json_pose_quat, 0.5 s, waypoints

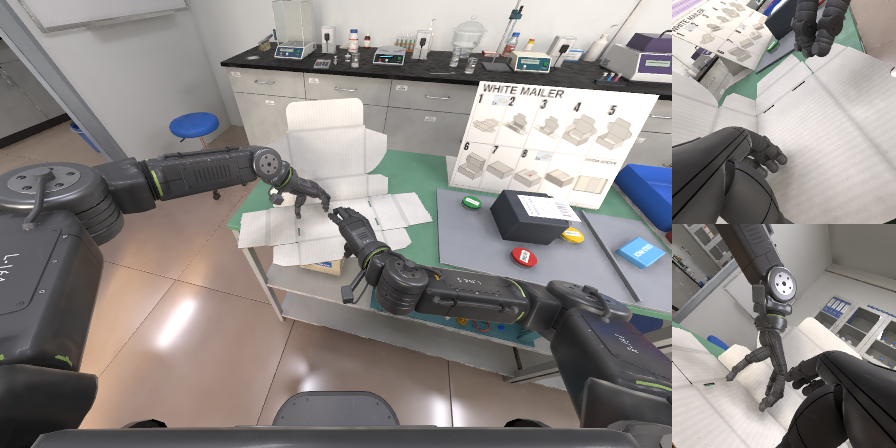R 460 -9 865, 58 28 -77, 69 33 64, 81, tips 13 -11 103, 18 89 104, 4 90 105, -11 90 102, -24 87 86. L 580 66 822, 0 0 -100, -37 93 0, 66, tips 13 0 105, 18 -79 105, 4 -79 105, -10 -80 102, -23 -77 91. Base. Head 0 48. Camera 132 0 1271, 67 0 -75, 0 -100 0
{"right": {"position": [0.460, -0.009, 0.865], "rotation": [0.180, 0.499, 0.797, 0.290], "gripper": 0.081, "thumb": [0.013, -0.011, 0.103], "index": [0.018, 0.089, 0.104], "middle": [0.004, 0.090, 0.105], "ring": [-0.011, 0.090, 0.102], "little": [-0.024, 0.087, 0.086]}, "left": {"position": [0.580, 0.066, 0.822], "rotation": [0.000, -0.190, 0.982, 0.000], "gripper": 0.066, "thumb": [0.013, 0.000, 0.105], "index": [0.018, -0.079, 0.105], "middle": [0.004, -0.079, 0.105], "ring": [-0.010, -0.080, 0.102], "little": [-0.023, -0.077, 0.091]}, "base": [0.000, 0.000, 0.000], "head": [-0.001, 0.839]}

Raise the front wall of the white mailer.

{"right": {"position": [0.460, -0.010, 0.865], "thumb": [0.013, -0.011, 0.104], "middle": [0.003, 0.090, 0.106], "little": [-0.024, 0.088, 0.085]}, "left": {"position": [0.580, 0.066, 0.811], "index": [0.018, -0.078, 0.105], "little": [-0.024, -0.080, 0.090]}, "head": [-0.003, 0.839]}
